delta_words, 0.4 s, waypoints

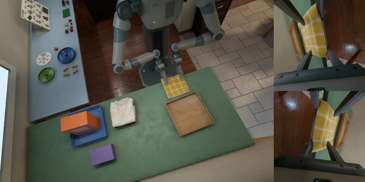R 60 1242 593, 29 61 -74, 22 -79 -57, 66. L 191 1241 631, 16 62 -77, -13 78 61, 66. Base. Camera 1244, -15 91 38, 99 16 0

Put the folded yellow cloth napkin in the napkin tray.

R left 3 up 8 away 5 tipaway 0 close 15 L up 8 away 5 tipaway 0 close 15 B500500500
